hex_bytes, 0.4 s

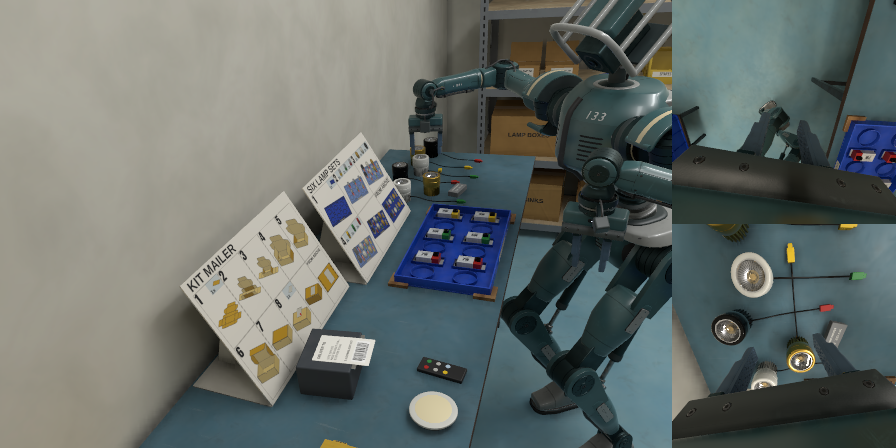R 244 674 1747, 0 100 -1, 98 0 -20, 78. L 454 633 931, 0 100 0, -85 0 53, 39. Base. Camera 1605, -5 47 88, 100 10 0

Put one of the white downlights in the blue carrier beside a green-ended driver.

BBE6F78A880B814A274A6800800800800800800A53800800800
